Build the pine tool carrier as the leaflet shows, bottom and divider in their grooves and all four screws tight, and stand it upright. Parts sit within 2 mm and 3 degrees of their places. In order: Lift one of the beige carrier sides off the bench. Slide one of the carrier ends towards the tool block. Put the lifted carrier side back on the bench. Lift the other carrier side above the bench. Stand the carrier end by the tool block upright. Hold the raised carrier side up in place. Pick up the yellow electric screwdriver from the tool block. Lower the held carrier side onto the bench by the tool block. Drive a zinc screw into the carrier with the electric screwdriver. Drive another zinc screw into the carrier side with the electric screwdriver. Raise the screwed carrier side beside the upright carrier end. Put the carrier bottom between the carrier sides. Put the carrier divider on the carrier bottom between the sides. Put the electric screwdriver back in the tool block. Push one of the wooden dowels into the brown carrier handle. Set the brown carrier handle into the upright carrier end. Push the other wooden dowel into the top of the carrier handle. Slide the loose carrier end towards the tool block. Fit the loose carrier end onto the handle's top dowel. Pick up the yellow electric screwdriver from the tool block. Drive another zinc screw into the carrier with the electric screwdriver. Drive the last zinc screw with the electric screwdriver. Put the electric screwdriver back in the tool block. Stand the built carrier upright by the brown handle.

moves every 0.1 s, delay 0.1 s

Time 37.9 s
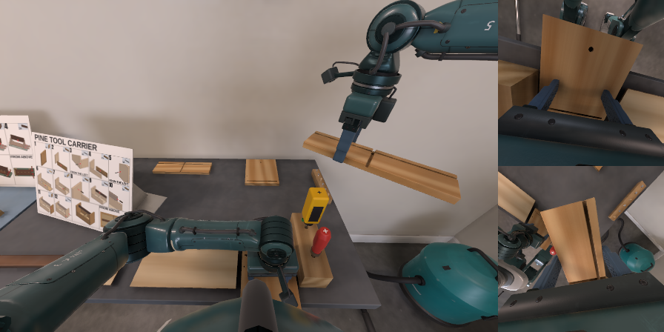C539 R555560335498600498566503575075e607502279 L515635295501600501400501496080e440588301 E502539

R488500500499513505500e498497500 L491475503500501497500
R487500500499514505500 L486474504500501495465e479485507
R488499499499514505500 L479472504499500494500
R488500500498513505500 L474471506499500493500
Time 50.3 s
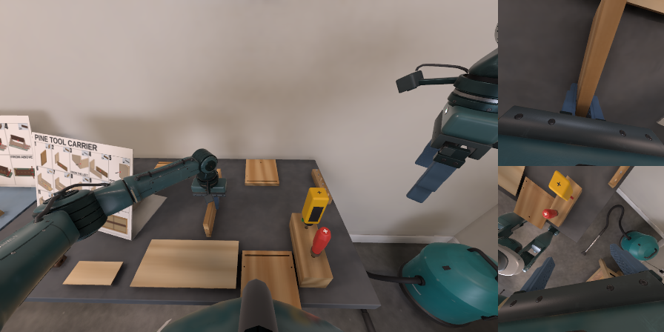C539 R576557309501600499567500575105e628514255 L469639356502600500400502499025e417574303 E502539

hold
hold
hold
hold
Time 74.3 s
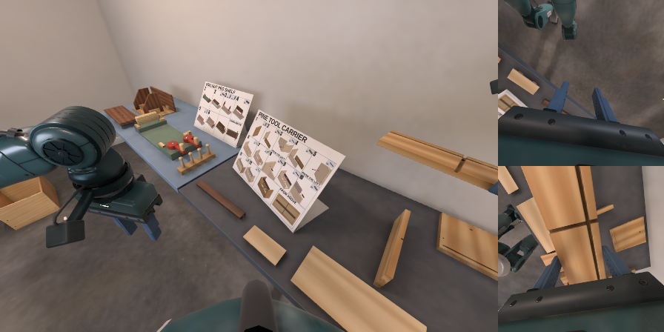C539 R613558308500600499579500561075e634532238 L449586298501600500402501517045e379548277 E502539

B455522472
B464518478
B476512486
B490505494
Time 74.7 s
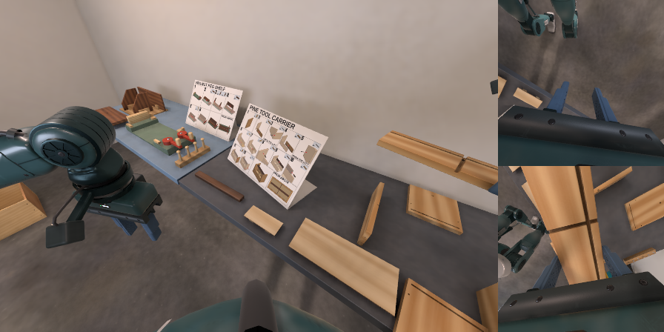C539 R613557309501600500579500561075e635532242 L449586298501600501402501517045e379548279 E502539

B498499498
B498494497
R501500500 B493491494
B489488491
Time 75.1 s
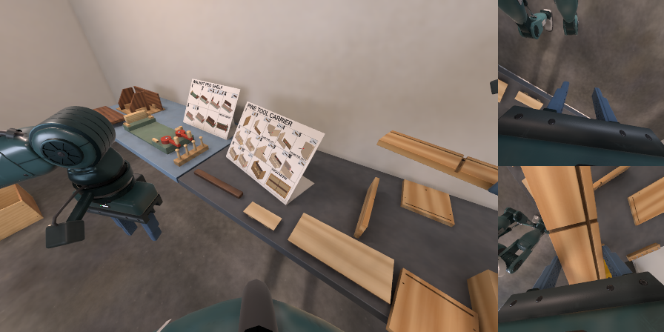C539 R613558308501600499579500561075e636532241 L449586298501600500402501517045e380548278 E502539

B486484489
B483480487
B481477484
B478475482
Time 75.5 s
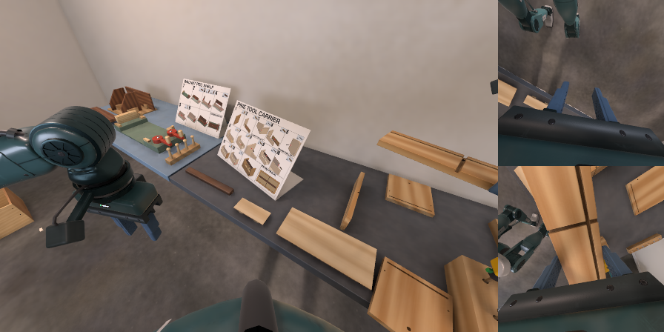C539 R613558308501600499579500561075e637532240 L449586298501600500402501517045e381548278 E502539

B476472480
B474470479
B473467477
B471465476
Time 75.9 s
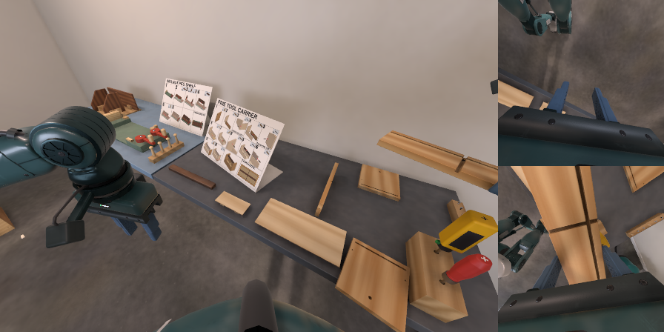C539 R613558308500600499579500561075e638532240 L449586298501600500402501517045e382548278 E502539

B469464475
B468463475
B468462474
B468462473
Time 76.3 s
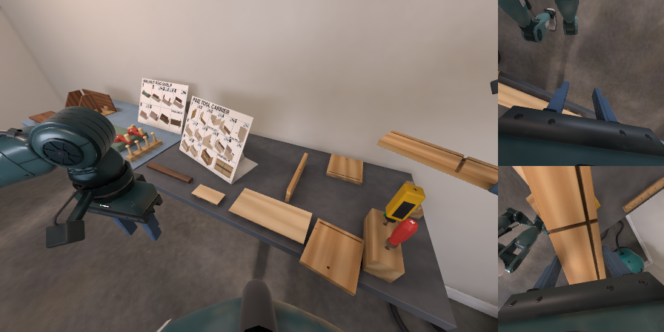C539 R613558308500600499579500561075e638532240 L449586298501600500402501517045e382548278 E502539

B467462473
B467462473
B468463474
B470464475
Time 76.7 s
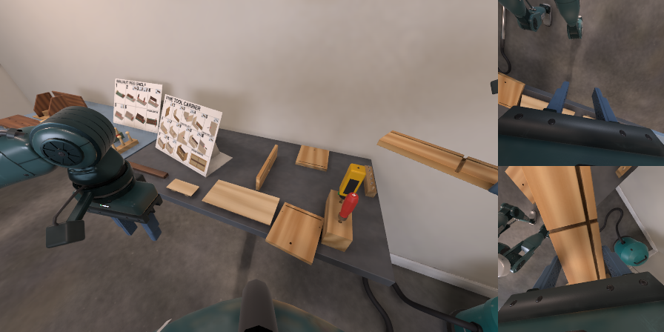C539 R613558308500600499579500561075e638532240 L449586298501600501402501517045e382548278 E502539

B471465476
B472466477
B474469478
B476471480
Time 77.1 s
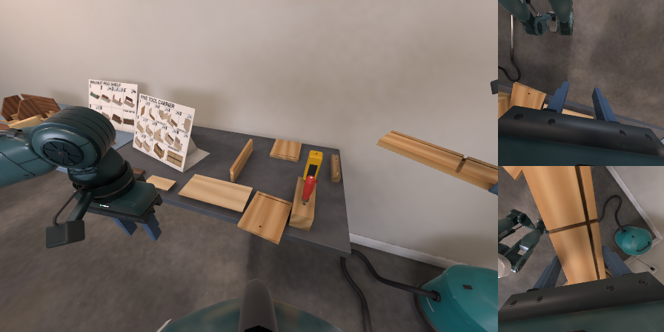C539 R613558308500600499579500561075e637532240 L449586298501600501402501517045e381548278 E502539

B478474482
B480477484
B483480486
B486483488
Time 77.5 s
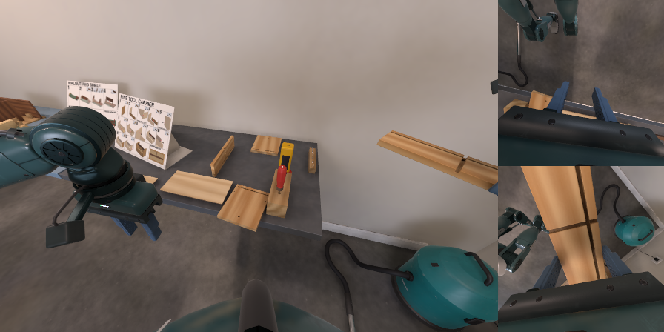C539 R613558308500600499579500561075e637532241 L449586298501600501402501517045e381548279 E502539

B489486491
B492490494
B496494496
hold
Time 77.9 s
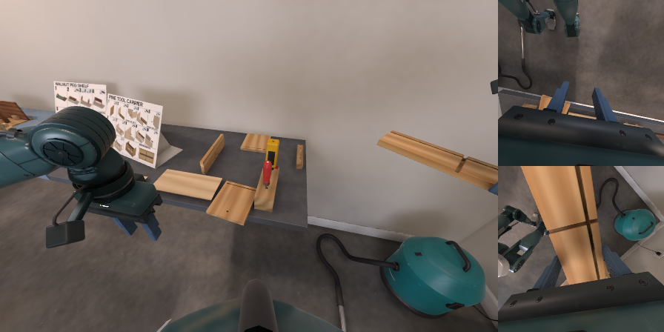C539 R613558308500600499579500561075e636532243 L449586298501600501402501517045e380548279 E502539

hold
hold
hold
hold
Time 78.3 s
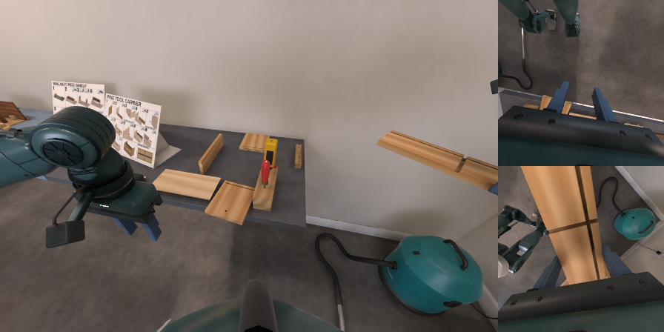C539 R613558308501600499579500561075e636532243 L449586298501600501402501517045e380548279 E502539

hold
hold
L500501501501501500500
L501503503502502500500
L502506506504505501500
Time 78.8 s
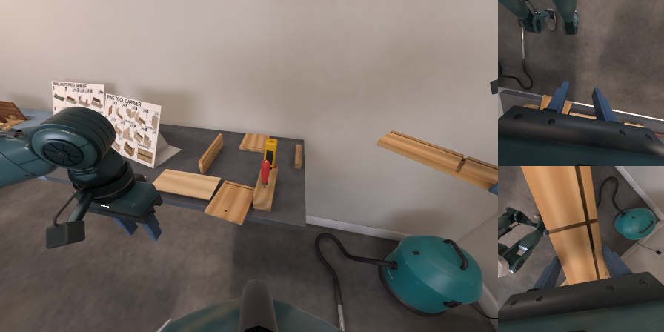C539 R613558308500600499579500561075e636532243 L450586299501600502402501519045e380548279 E502539

L502509509506507501500
L503511512508509501500
L504513514509511501500
L505515515510513501500
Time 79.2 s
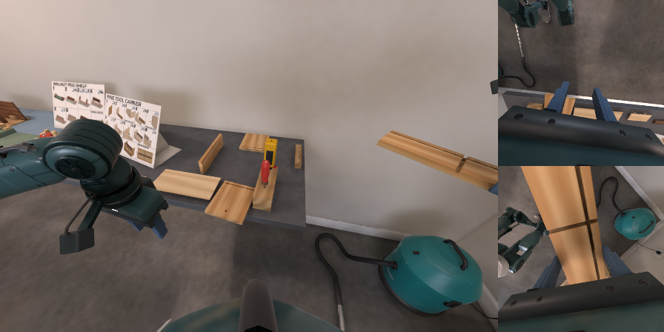C539 R613558308500600499579500561075e636532243 L451591304500599513405496531045e380550279 E502539

L505515515511513501500
L504515515511513502500
L504514516511513502500
L505514516511513501500
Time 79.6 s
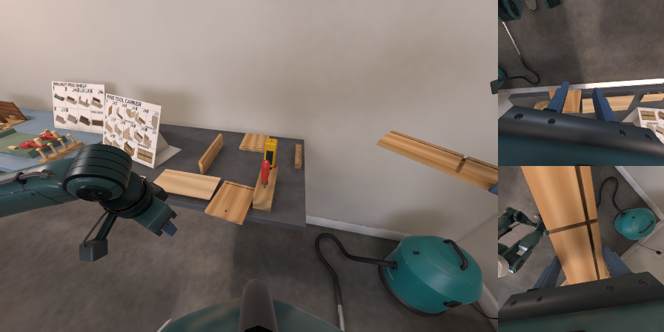C539 R613558308500600499579500561075e636532243 L453598311502596528413488548045e380554279 E502539

L505514516511512501500
L505515515511512501500
L505514515511513501500
L505514515511513501500
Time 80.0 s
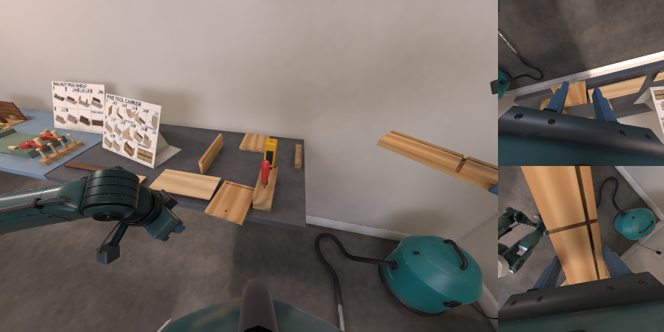C539 R613558308500600499579500561075e636532243 L455604318507590542424477561045e379557276 E502539

L506514515511513501500
L506515515511513501500
L506515515510512501500
L505514514510512501500
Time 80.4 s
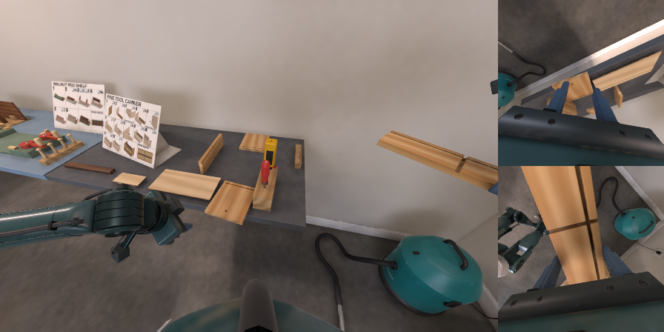C539 R613558308500600499579500561075e636532243 L457610325514583554437466570045e378560273 E502539

L506513515511513501500
L506514514511513502500
L507514514512512502500
L507514512512510503500
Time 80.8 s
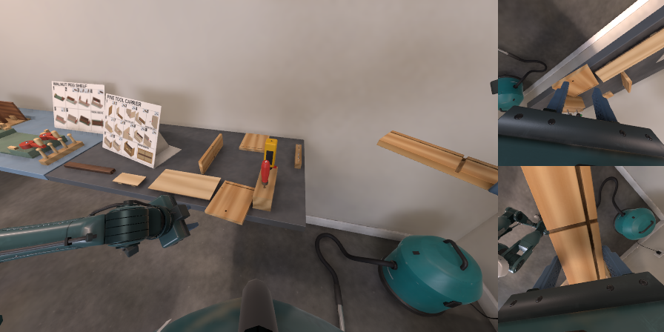C539 R613558308500600499579500561075e636532243 L460616332523574563451452573045e378563271 E502539

L507514510513508504500
L507513508514507504500
L507513506514506505500e506513501
L507513504515504506500
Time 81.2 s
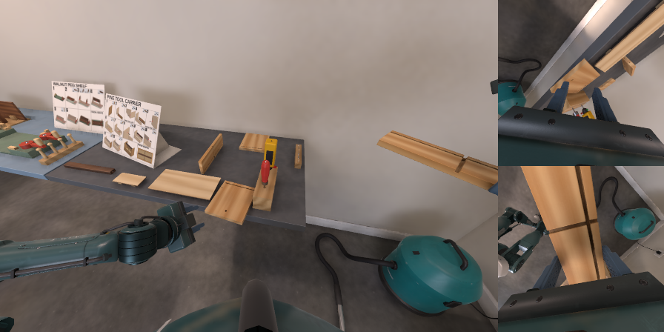C539 R613558308500600499579500561075e636532243 L463622336526562574463436567045e380569271 E502539

L507512504515504506500
L508511505515504506500
L508511505515504506500
L508512504516504505500
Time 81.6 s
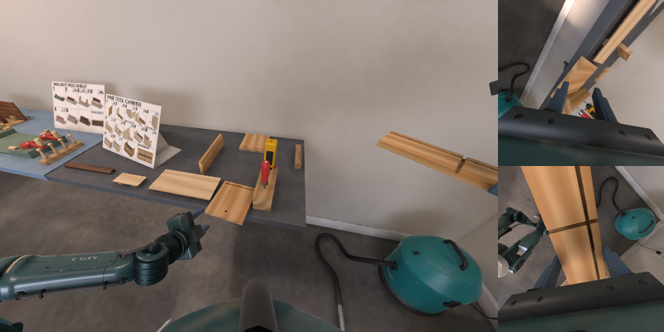C539 R613558308500600499579500561075e636532243 L466627338526547585473419553045e384577271 E502539

L508513503516504505500
L508513502515504506500
L508512503515504506500e512516503
L508512503515504506500
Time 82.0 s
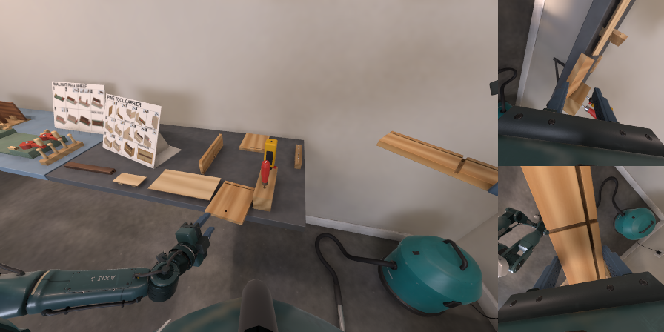C539 R613558308500600499579500561075e636532243 L470633339528529592483407534045e389585271 E502539

L508511503515504506500
L508512501515504506500
L507512501514503505500
L507509501512503505500
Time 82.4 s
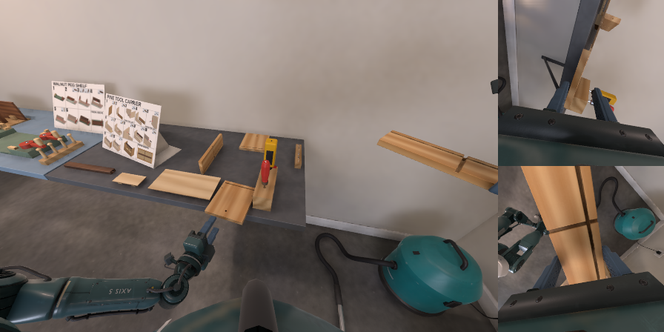C539 R613558308500600499579500561075e636532243 L473637341531510594493401513045e395592271 E502539

L506507501509503504500
L503505501506502502500
L502503501504501501500
L501501500502500501500
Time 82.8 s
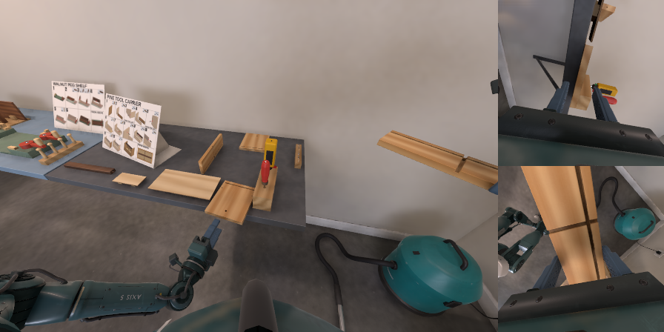C539 R613558308500600499579500561075e636532243 L475639341534502594497400503045e398594272 E502539

hold
L500500500
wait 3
L500500501
L501500502
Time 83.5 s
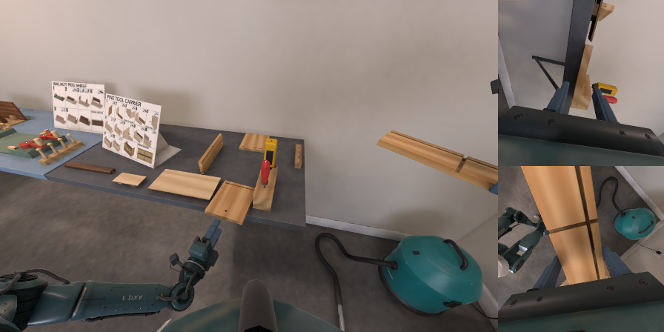C539 R613558308500600499579500561075e636532243 L475639341534502594498400503045e398595272 E502539

L501500503
L502500504
L502500505
L502499506
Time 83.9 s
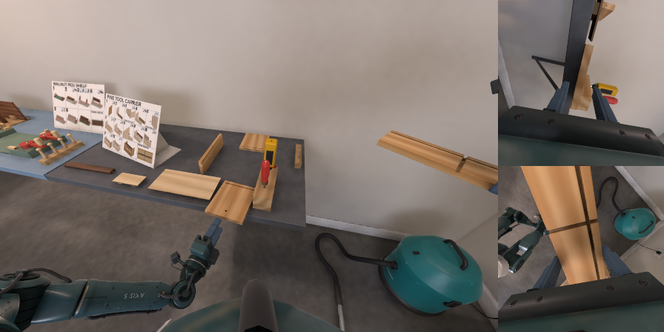C539 R613558308500600499579500561075e636532243 L476639343534502594498400502045e399595273 E502539

L501499506
L501500506
L502500505
L502500505
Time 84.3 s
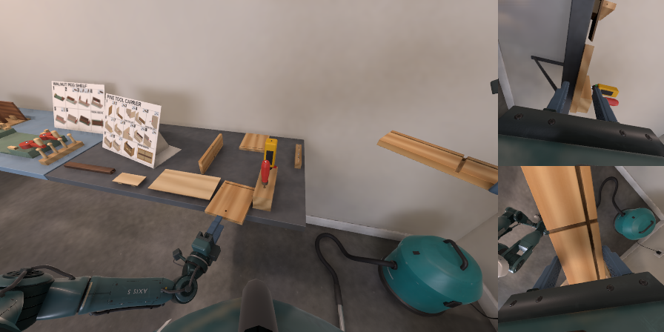C539 R613558308500600499579500561075e636532243 L477639345534502594498400502045e400595274 E502539

L502500505
L502500506
L502500506
L502500506
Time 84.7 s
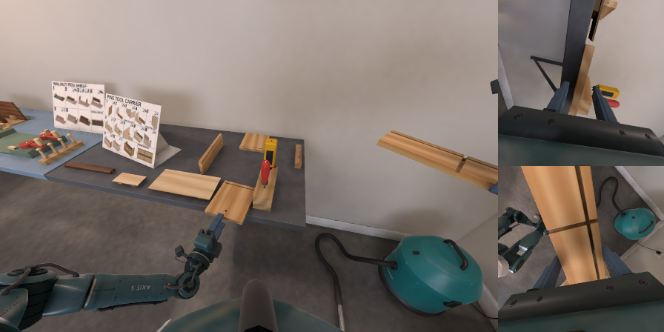C539 R613558308500600499579500561075e636532243 L478639348534502594498400503045e401595275 E502539

L502500506
L502500505e504498506
L502500505
L502500506
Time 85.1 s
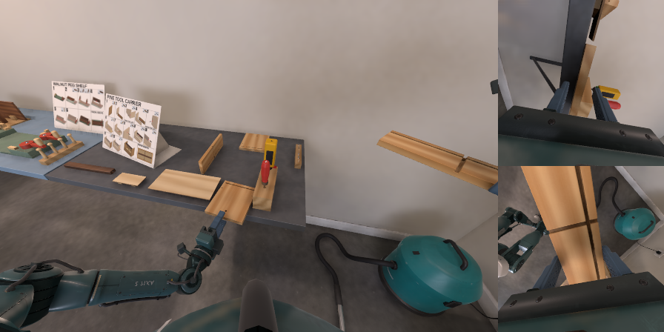C539 R613558308500600499579500561075e636532243 L478639350534501594498400502045e403595277 E502539

L501500506
L501499505
L501500505
L502500506
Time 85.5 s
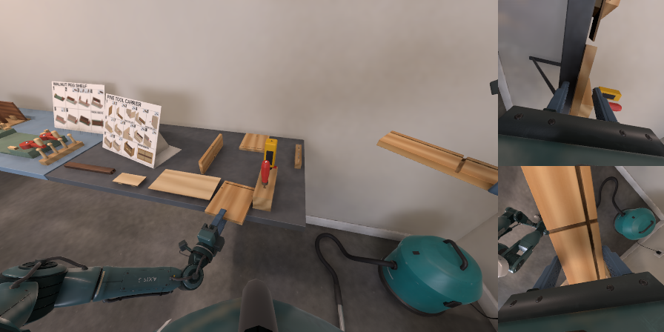C539 R613558308500600499579500561075e636532243 L479639352534502594498400503045e404595277 E502539

L502500506
L502500505
L501501505
L501501504
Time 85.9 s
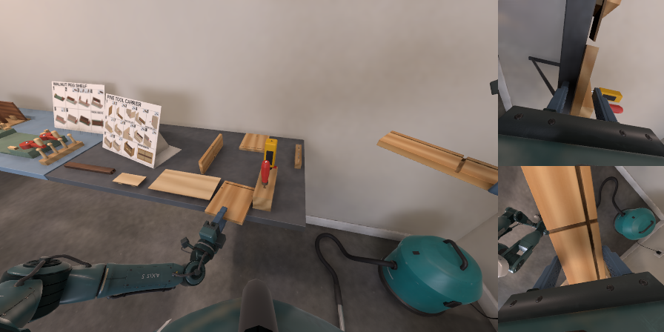C539 R613558308500600499579500561075e636532243 L480639355534502594498400503045e405595278 E502539

L501500502
hold
L500500500
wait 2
L500500500500500500460
L500500500500500500460
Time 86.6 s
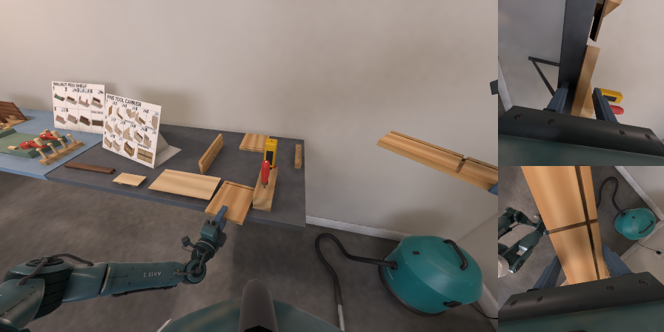C539 R613558308500600499579500561075e636532243 L480639356534502594498400503045e405595279 E502539

L500500500500500500460
L500500500500500500466
hold
hold
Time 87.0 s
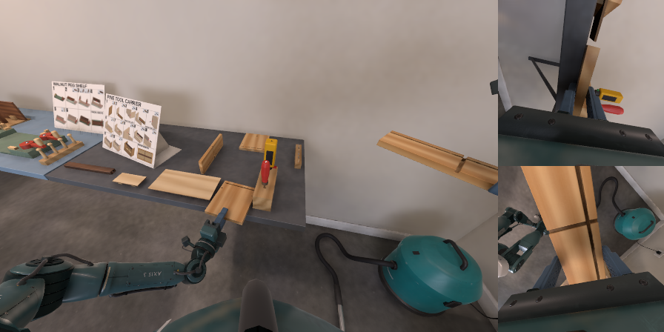C539 R613558308500600499579500561075e636532243 L480639356534502594498400503015e405595279 E502539

hold
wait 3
L500498500
L500496500500499500500
L499493500
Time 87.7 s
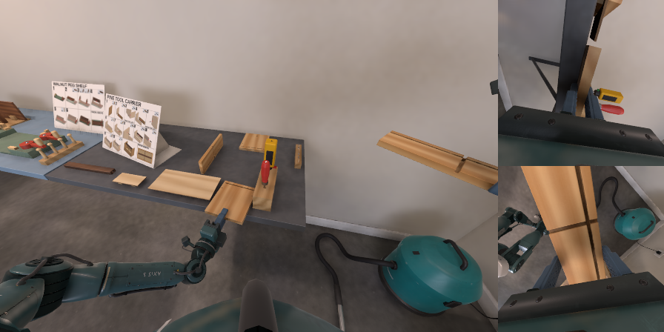C539 R613558308500600499579500561075e636532243 L480639356534502594498400503015e405595279 E502539

L499490499500498500500
L500485500499497500500
L500481500497496501500
L499480500495496501500
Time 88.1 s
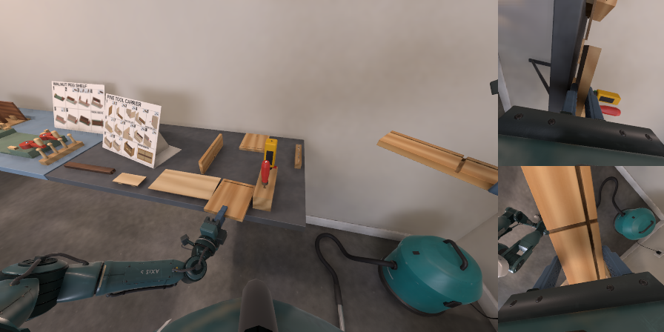C539 R613558308500600499579500561075e636532243 L480633355529506595499400506015e403593278 E502539

L499480500493496502500
L499480501491496503500
L500481502489497503500e493485510
L501482503488499503500
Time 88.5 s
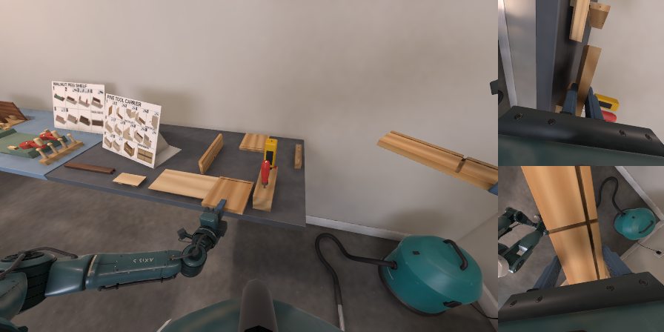C539 R613558308500600499579500561075e636532243 L479626356523521595502402521015e399589281 E502539

L500482503487500503500
L500482503487500503500
L501482502487500503500
L501483503487500503500
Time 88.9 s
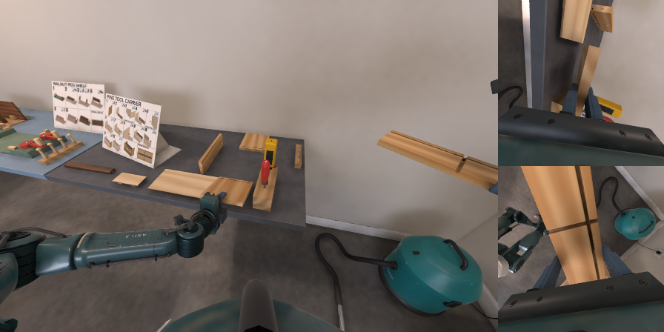C539 R613558308500600499579500561075e636532243 L479618356522541588507409541015e397580286 E502539

L501484504487500503500
L501485505487500503500
L502485507487500503500
L502486508487500503500
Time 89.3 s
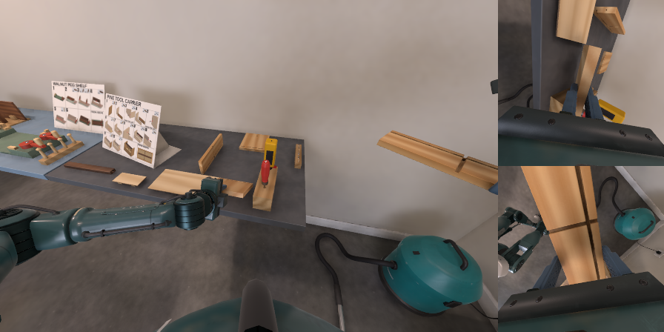C539 R613558308501600499579500561075e636532243 L480612358519560578511420559015e398572292 E502539

L501486509487500503500
L502486509487500503500
L502487508487500503500
L503487508487500503500
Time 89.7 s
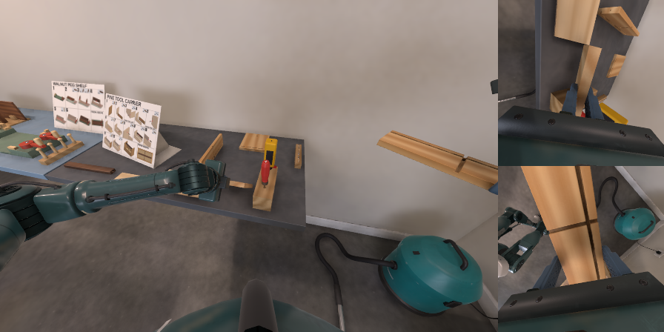C539 R613558308501600499579500561075e636532243 L481607362516575564515434574015e402564298 E502539

L503488508486499503500
L503489509486499503500e516482514
L502490510487500503500
L502492510487500503500
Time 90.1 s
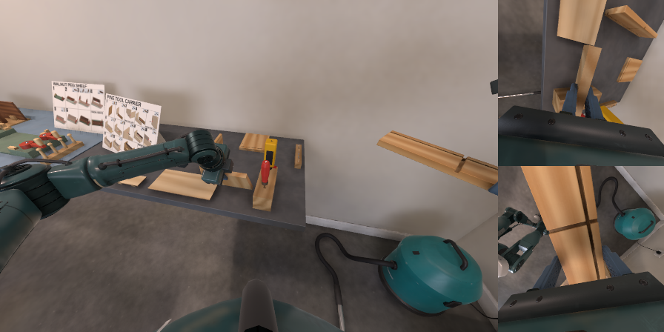C539 R613558308500600499579500561075e636532242 L482603365512588546517452586015e409557304 E502539

L504494510487500503500
L505495511487500504500
L505495511487500504500
L504495511487500503500
